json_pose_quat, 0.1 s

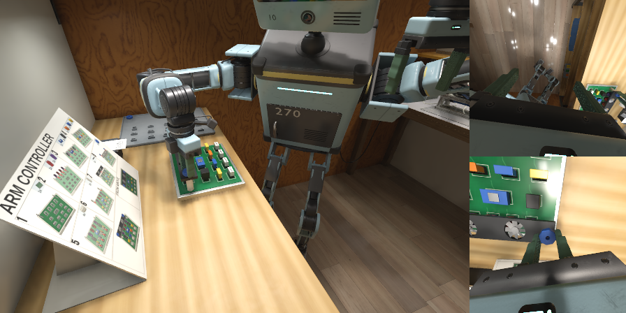R 486 -263 896, -1 0 -100, 51 86 0, 29. L 354 241 1159, 0 0 -100, 52 -86 0, 110. Base. Camera 938 73 1293, -78 -32 -54, -38 92 0
{"right": {"position": [0.486, -0.263, 0.896], "rotation": [0.004, -0.262, -0.965, 0.001], "gripper": 0.029}, "left": {"position": [0.354, 0.241, 1.159], "rotation": [0.000, -0.963, -0.269, 0.001], "gripper": 0.110}, "base": [0.000, 0.000, 0.000]}

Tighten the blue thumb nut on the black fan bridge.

{"right": {"position": [0.487, -0.262, 0.896], "rotation": [0.002, -0.487, -0.873, 0.005], "gripper": 0.020}, "left": {"position": [0.355, 0.241, 1.160]}}
